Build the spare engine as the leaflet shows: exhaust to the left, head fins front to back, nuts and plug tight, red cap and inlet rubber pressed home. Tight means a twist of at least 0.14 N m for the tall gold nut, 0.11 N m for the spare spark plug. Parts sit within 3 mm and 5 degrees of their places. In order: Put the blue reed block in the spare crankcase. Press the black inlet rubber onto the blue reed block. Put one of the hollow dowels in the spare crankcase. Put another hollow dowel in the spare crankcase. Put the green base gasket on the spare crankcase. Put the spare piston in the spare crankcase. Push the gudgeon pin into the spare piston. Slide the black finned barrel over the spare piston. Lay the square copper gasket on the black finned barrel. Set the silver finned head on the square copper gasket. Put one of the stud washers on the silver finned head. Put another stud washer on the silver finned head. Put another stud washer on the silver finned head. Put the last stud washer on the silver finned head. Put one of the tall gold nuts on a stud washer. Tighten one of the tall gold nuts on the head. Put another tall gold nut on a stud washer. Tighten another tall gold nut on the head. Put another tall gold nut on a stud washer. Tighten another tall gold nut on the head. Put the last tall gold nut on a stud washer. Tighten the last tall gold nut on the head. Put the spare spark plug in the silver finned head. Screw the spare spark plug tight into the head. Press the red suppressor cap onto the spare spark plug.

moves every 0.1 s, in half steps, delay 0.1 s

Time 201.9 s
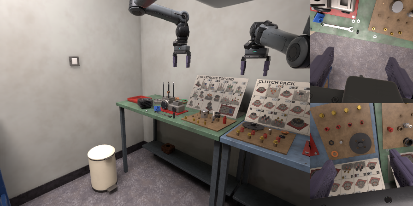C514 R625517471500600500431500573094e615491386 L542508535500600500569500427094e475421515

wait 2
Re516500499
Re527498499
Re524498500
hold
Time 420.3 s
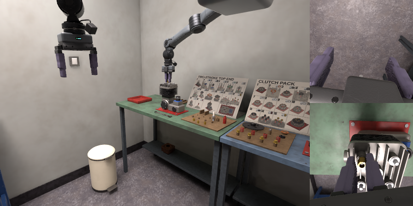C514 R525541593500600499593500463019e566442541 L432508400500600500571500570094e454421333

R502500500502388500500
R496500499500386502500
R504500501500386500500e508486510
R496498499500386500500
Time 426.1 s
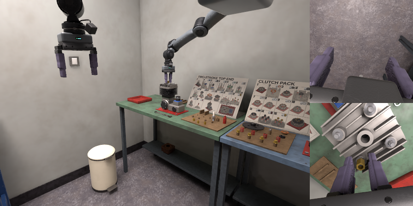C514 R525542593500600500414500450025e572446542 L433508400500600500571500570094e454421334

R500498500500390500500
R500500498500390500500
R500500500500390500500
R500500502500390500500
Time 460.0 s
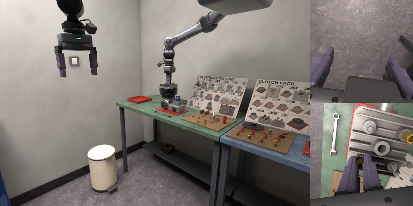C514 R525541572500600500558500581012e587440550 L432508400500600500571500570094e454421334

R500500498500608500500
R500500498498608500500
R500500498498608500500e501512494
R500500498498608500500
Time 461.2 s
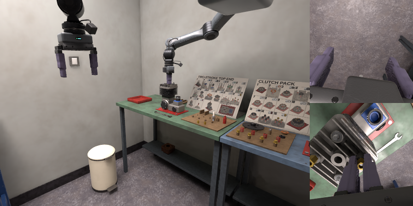C514 R525541572500600500502500400012e589452545 L433508400500600500571500570094e454421334

R498500500500608500500
R498500500500608500500
R498500500500602500500
R500502500500564500500
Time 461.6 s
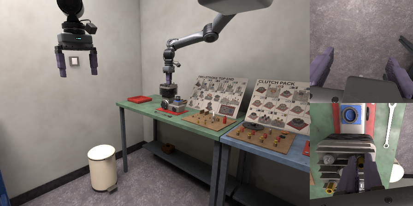C514 R525541572500600500429500429014e589456543 L433508400500600500571500570094e454421334

hold
R500502498
hold
R500502498498500500514
R500502498498500500505
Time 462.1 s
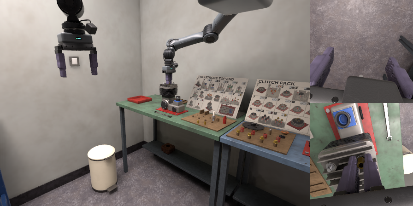C514 R525541572500600500423500437014e589456542 L433508400500600500571500570094e454421334

hold
hold
hold
hold
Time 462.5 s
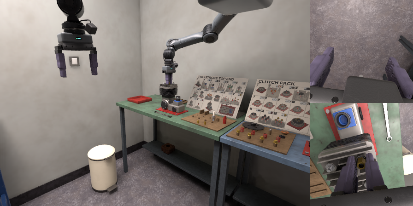C514 R525541572501600499423500437019e589456542 L433508400500600500571500570094e454421334

hold
hold
R500480500e508486512
R503462494502494500506e519478520
R523470461502462500500e551480521
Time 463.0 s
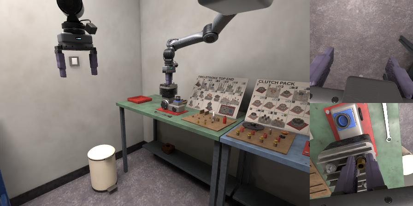C514 R525538572500600500423500436019e590454545 L433508400500600500571500570094e454421333

R547494417500430500500e577478524
R558526399498418500500e573474523
R558550401498416500500e556482514
R555562404498418500500e545502500
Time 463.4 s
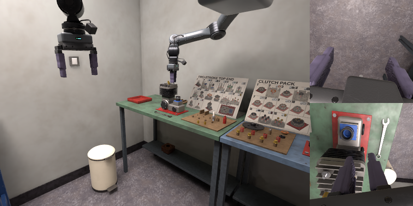C514 R535540555500600501465501406025e605449549 L433508400500600500571500570094e454421333

R553566406498422500500e538516490
R551568407498422500500
R550568409500422500500
R550568409500424502500
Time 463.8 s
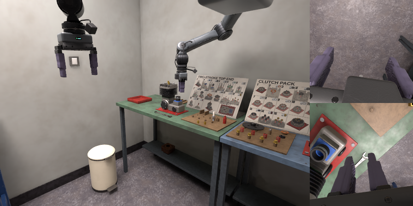C514 R547555534501600500526500403025e612454546 L433508400500600500571500570094e454421334

R550566409500424502500
R552566412500422500500
R550566411500422500500
R548566411500424500500
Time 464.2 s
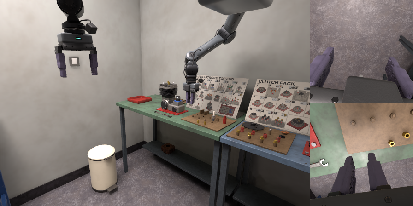C514 R558570514500600500576500435025e615460542 L433508400500600500571500570094e454421334

R545560418500428502500
R529536450500456502500
R511512484500486500500
hold
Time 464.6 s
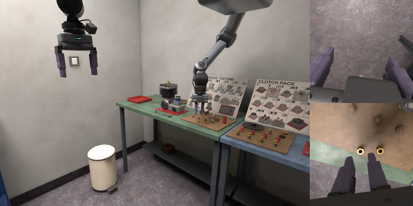C514 R566580499500600500596500471025e614464539 L433508400500600500571500570094e454421334

R500500500
hold
R500500500
R500506500
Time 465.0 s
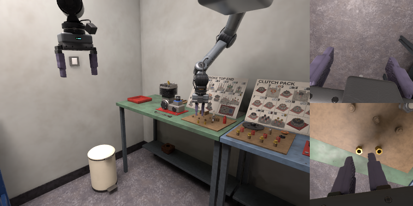C514 R566580499500600500596500471025e614464539 L433508400500600500571500570094e454421334

R497538504500498500500
R495570507
R495560503500498500500
R498532502
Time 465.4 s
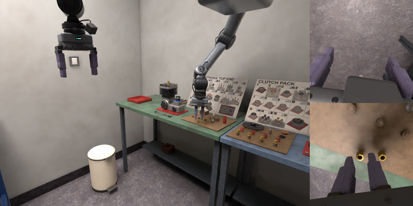C514 R566590500500600500596500472025e611469535 L433508400500600500571500570094e454421334

R500512502
hold
hold
R500500500500500500475
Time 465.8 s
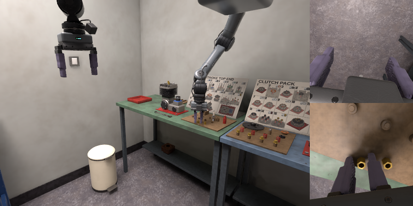C514 R565593500500600500596500473025e610470534 L433508400500600500571500570094e454421334

hold
hold
hold
hold
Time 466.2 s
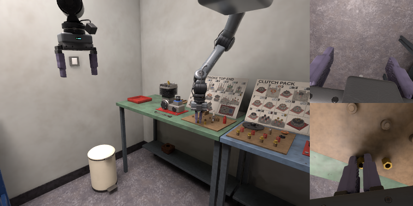C514 R565593500500600500596500473012e610470534 L433508400500600500571500570094e454421334

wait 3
R500482500
R497460506500494500500
R479444537500468500500
R460434566500438500500e473444548
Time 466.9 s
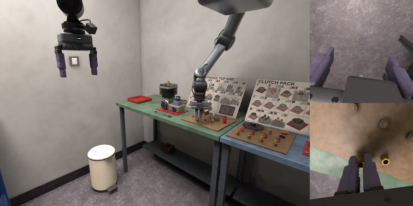C514 R565587501500600500598500478012e611465538 L433508400500600500571500570094e454421334

R452430579500426500500e465436549
R452430579500424500500e468436543
R454432575500424500500
R454432577500424498500
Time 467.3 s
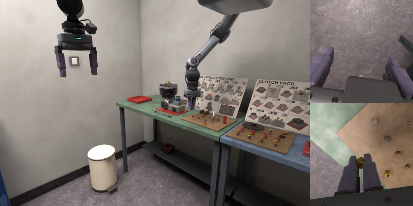C514 R554571519499600500594501534012e604451548 L433508400500600500571500570094e454421333

R452430579500424498500
R452430579500424500500
R454430577500424500500
R454432577500424500500
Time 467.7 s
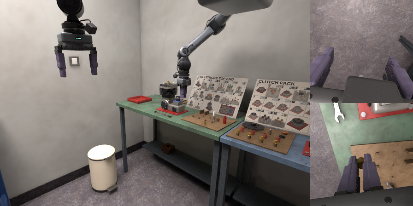C514 R544556536500600500559500581012e598437553 L432508400500600500571500570094e454421333

R452432579500424500500e465440512
R452432579500424500500e460436509
R449436580500420500500e455444504
R449446584500418498500
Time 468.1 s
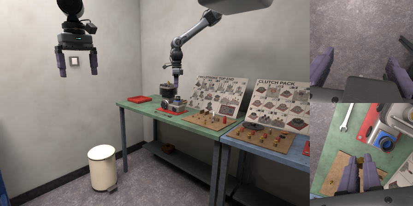C514 R533540554500600500504500600012e590424555 L433508400500600500571500570094e454421333

R446464588500414500500
R444482590502410500500
R445496592502408500500
R449504584500416500500
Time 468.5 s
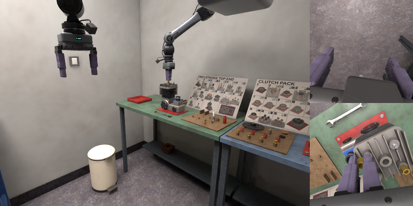C514 R521534574500600500440500580012e574420551 L433508400500600500571500570094e454421333

R467510551502448500500
R489514516
R502512502
R502504500500500500500
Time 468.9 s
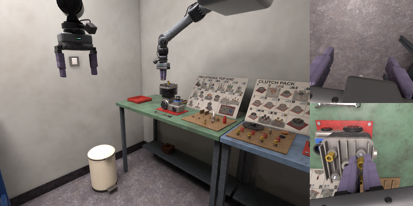C514 R515536583500600500418500557012e566424546 L433508400500600500571500570094e454421333

hold
hold
R502510500
R502516500
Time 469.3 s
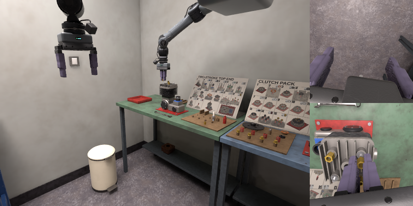C514 R515536583500600500418500557012e566424546 L433508400500600500571500570094e454421333

R500516498
R500512500
R500510500
R500508500
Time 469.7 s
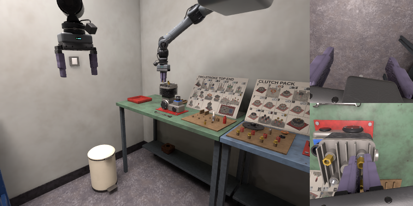C514 R515539583500600500418500557012e565427545 L433508400500600500571500570094e454421333

R500506500
hold
hold
R500504500500550500500
R500504500500600502500
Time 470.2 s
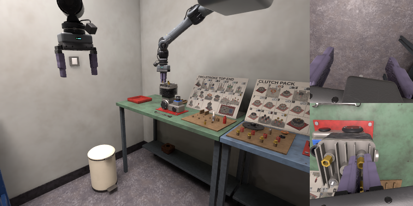C514 R515540583500600500421500562012e565428545 L433508400500600500571500570094e454421333

R500504500500614502500
R500504500500616500500
R500504500500616500500
R500504500500618500500
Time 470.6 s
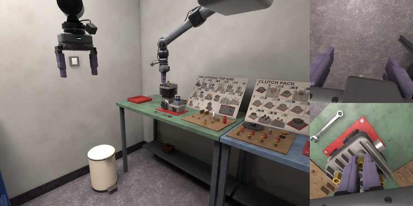C514 R515540583500600500496500600012e567433545 L433508400500600500571500570094e454421333

R500504500500618500500
R500504500500616502500
R500504500500616500500
R500504500500616500500
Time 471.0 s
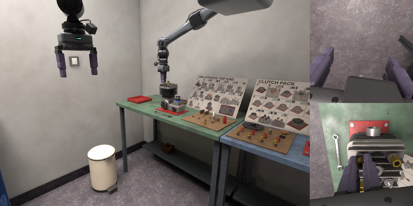C514 R515540583500600500575500566012e567438543 L433508400500600500571500570094e454421333

R500504500500618500500
R500504500500618500500
R500504500500616500500
R500504500500616500500
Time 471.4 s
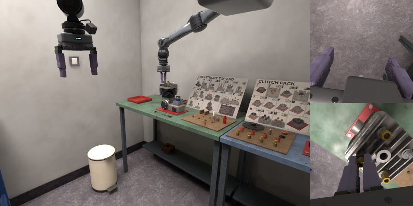C514 R515540583500600500598500482012e568441542 L433508400500600500571500570094e454421333

R500504500500618500500
R500504500500616500500
R500504500500616500500
R500502500500616500500
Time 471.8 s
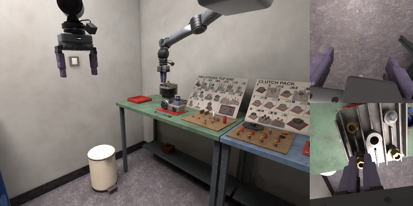C514 R515540583500600500548500412012e568443541 L433508400500600500571500570094e454421333

R500502500500618500500
R500502500500618500500
R500502500500618500500
R500502500500616500500
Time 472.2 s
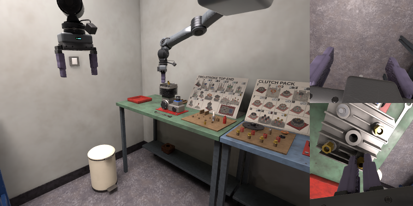C514 R515540583500600500462500408012e569446540 L433508400500600500571500570094e454421333

R500502500500616500500
R500502500500610500514e507504497
R500502500500572500507
R500500500500522500500
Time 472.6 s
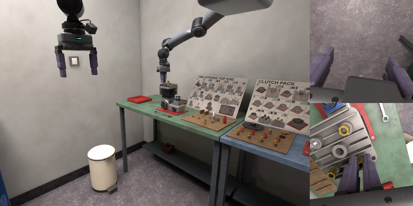C514 R515540583500600500406500465012e569447540 L433508400500600500571500570094e454421334

R500500500500460502500
R500500500500410500500
R500500500500390500500
R498500498500386500500
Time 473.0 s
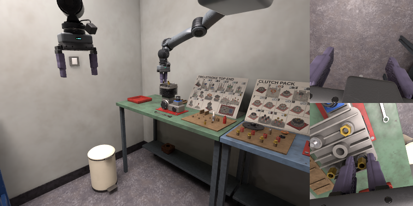C514 R515540583500600500427500431019e569446540 L433508400500600500571500570094e454421334

R500500500500386500500
R500498500500386500500
R500500500500388500500
R500500500500386500500
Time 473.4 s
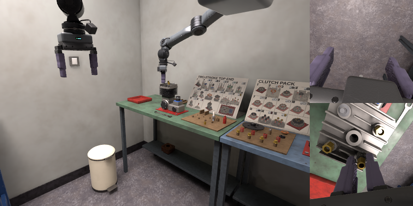C514 R515540583500600500507500400019e568444541 L432508400500600500571500570094e454421334

R498498500500386500500
R500500500500388500500
R502500500500386500500
R500500500500386502500
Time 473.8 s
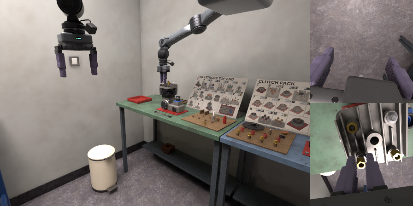C514 R515540583500600500581500442019e567442541 L433508400500600500571500570094e454421334

R500500500500388500500
R500500500502386500500
R498500500500386502500
R504500501500386500500
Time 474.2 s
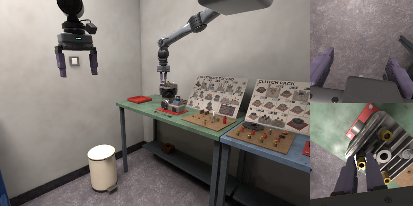C514 R515540582500600500597500526019e567439542 L432508400500600500571500570094e454421334

R500500502500386500500e497478506
R500500500500388500500
R498498500500388500500
R502500500500388500500
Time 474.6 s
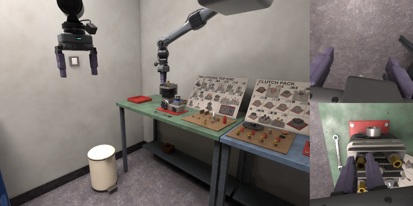C514 R515540583500600500542500591019e567435544 L432508400500600500571500570094e454421333

R500500500500386500500
R500500500500386500500
R498500500500386502500
R500500500500394500481
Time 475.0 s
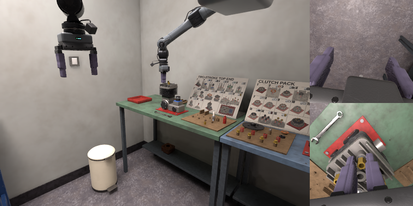C514 R515540583500600500457500590019e566430545 L432508400500600500571500570094e454421333

R502500500500436500500
R498500500500480500500
R500500500500498500500
hold
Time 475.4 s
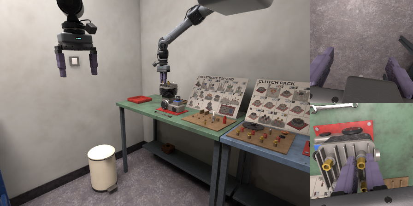C514 R515540583500600500425500566013e565428545 L433508400500600500571500570094e454421333

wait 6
R498500498
hold
hold
R498500498500548500500
R498500498500596500500
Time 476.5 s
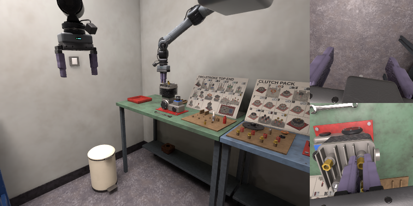C514 R515540583500600500436500577012e566429545 L433508400500600500571500570094e454421334

R498500498500612500500
R498500498500614500500
R498500498500614502500
R498500498500614502500
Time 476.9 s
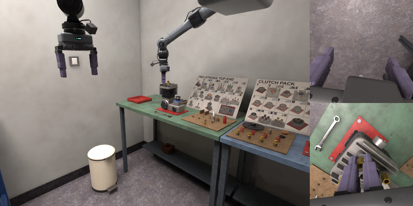C514 R515540583500600500517500599012e567434544 L433508400500600500571500570094e454421333

R498500498500614500500
R498500500500614500500
R498500500500614502500
R498500500500614502500
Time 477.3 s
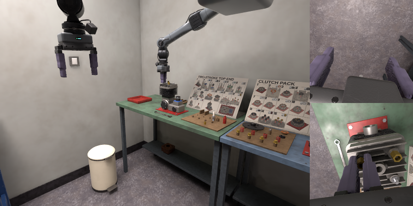C514 R515540583500600500586500550012e567438543 L433508400500600500571500570094e454421333

R498500500498614500500
R498500500498614500500
R498500500500614500500
R498500500500612500500
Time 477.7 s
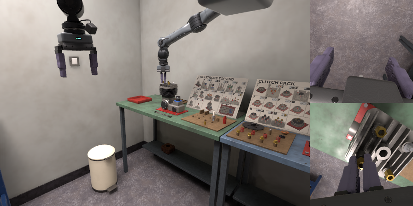C514 R515540583500600500594500465012e567441541 L433508400500600500571500570094e454421333

R498500500500612502500
R500500500500612500500
R500500498500612500500
R500500498500612500500
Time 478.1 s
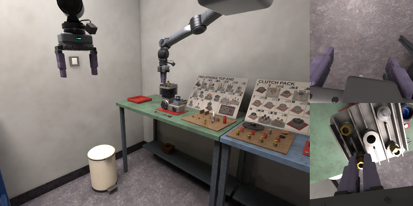C514 R515540583500600500534500406012e568444541 L432508400500600500571500570094e454421333

R500500498500612500500
R500500498500614502500
R500500498500612502500
R500500498498612500500
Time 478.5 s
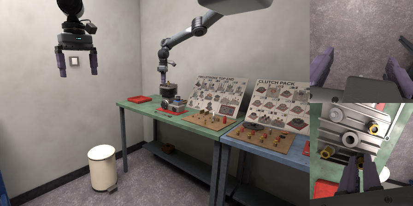C514 R515540583500600501450500413012e570446541 L433508400500600500571500570094e454421333

R500500498498612500500
R500500498500606500515
R500500498500570500507
R500500498498522502500
